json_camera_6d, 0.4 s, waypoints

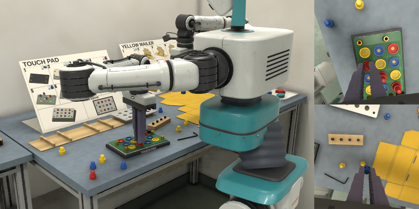R 109 -68 1460, 0 95 31, 63 -24 74, 12. L -60 117 1236, 0 95 31, -61 -24 75, 12. Base. Camera 1354, 0 -95 -30
{"right": {"position": [0.109, -0.068, 1.460], "rotation": [-0.774, -0.194, 0.603, 0.633, -0.239, 0.736], "gripper": 0.012}, "left": {"position": [-0.060, 0.117, 1.236], "rotation": [-0.789, 0.188, -0.585, -0.614, -0.241, 0.752], "gripper": 0.012}, "base": [0.000, 0.000, 0.000]}

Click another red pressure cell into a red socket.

{"right": {"position": [0.109, -0.068, 1.460], "rotation": [-0.774, -0.194, 0.603, 0.633, -0.239, 0.736], "gripper": 0.000}, "left": {"position": [-0.060, 0.123, 1.238], "rotation": [-0.789, 0.188, -0.585, -0.614, -0.241, 0.751], "gripper": 0.000}, "base": [0.000, 0.000, 0.000]}
